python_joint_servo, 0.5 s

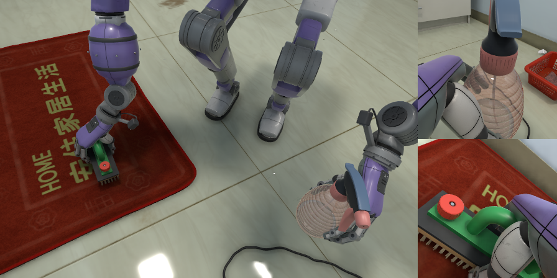R joints 59 29 -77 44 -29 -35 138, 410 -328 28, -1 0 -100, 82 -57 -1, 46, tips 17 10 124, 22 71 125, 4 71 124, -11 71 121. L joints 64 68 -92 103 122 43 1, 415 269 243, 29 -53 -80, -87 -49 1, 81, tips 16 -1 124, 21 -96 125, 4 -97 125, -12 -90 122. Torso joints 5. Base. Camera 761 123 775, -59 -20 -78, -42 90 9
right.servo_j([1.027, 0.513, -1.350, 0.761, -0.511, -0.607, 2.401])
right.gripper.move(0.046)
right.move_thumb(0.017, 0.010, 0.124)
right.move_index(0.022, 0.071, 0.125)
right.move_middle(0.004, 0.071, 0.124)
right.move_ring(-0.011, 0.071, 0.121)
left.servo_j([1.117, 1.190, -1.614, 1.796, 2.129, 0.752, 0.015])
left.gripper.move(0.081)
left.move_thumb(0.016, -0.001, 0.124)
left.move_index(0.021, -0.096, 0.125)
left.move_middle(0.004, -0.097, 0.125)
left.move_ring(-0.012, -0.090, 0.122)
torso.move(0.005)
base.move(0.000, 0.000, 0.000)

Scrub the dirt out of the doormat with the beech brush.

right.servo_j([0.917, 0.544, -1.365, 0.917, -0.574, -0.758, 2.462])
right.gripper.move(0.031)
right.move_thumb(0.019, 0.054, 0.112)
right.move_index(0.021, 0.047, 0.117)
right.move_middle(0.005, 0.059, 0.120)
right.move_ring(-0.011, 0.066, 0.119)
left.gripper.move(0.066)
left.move_thumb(0.017, -0.045, 0.117)
left.move_index(0.021, -0.065, 0.125)
left.move_middle(0.005, -0.081, 0.124)
left.move_ring(-0.012, -0.087, 0.123)
